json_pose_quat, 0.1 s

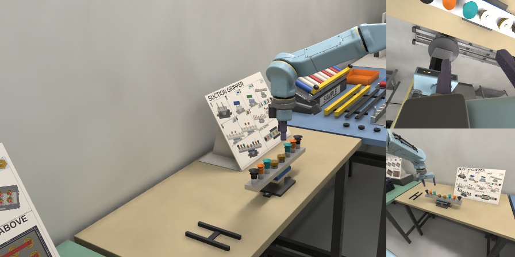R 559 82 226, -1 0 -100, 51 -86 0, 65. Base. Camera 28 1241 715, 56 -76 -34, -81 -58 -5
{"arm": {"position": [0.559, 0.082, 0.226], "rotation": [0.001, 0.964, 0.267, -0.004], "gripper": 0.065}, "base": [0.000, 0.000, 0.000]}

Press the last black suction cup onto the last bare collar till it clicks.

{"arm": {"position": [0.544, 0.057, 0.249], "rotation": [0.003, 0.973, 0.229, -0.009]}}
